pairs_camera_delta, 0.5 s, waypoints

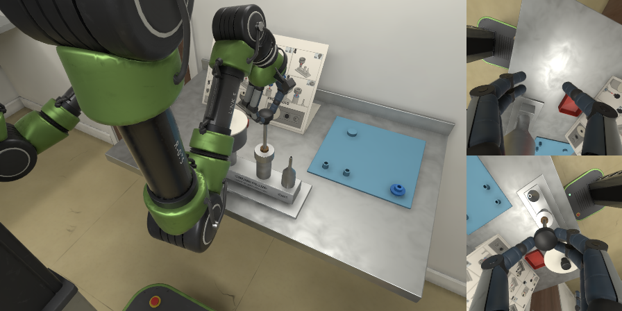R 78 -103 758, 4 70 71, -81 44 -39, 27, tips 0 -22 144, 12 23 146, -12 21 146. L -231 -147 963, 4 70 71, 25 -70 67, 57, tips 0 38 145, 12 -36 146, -12 -36 146. Base. Camera 754, -4 -70 -71

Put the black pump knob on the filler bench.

R: position x=+27 y=-21 z=-43 rotation rx=+0.2 ry=+3.1 rz=+3.0 grip=-17 thumb thumb_x=+0 thumb_y=+23 thumb_z=-10 index index_x=+0 index_y=-22 index_z=-8 middle middle_x=+0 middle_y=-19 middle_z=-7 | L: position x=+81 y=-15 z=-79 rotation rx=+0.3 ry=+3.8 rz=+3.8 grip=+9 thumb thumb_x=+0 thumb_y=+4 thumb_z=+0 index index_x=+0 index_y=-5 index_z=+0 middle middle_x=+0 middle_y=-5 middle_z=+0 | base forward=+0 left=+0 turn_left=+0.0
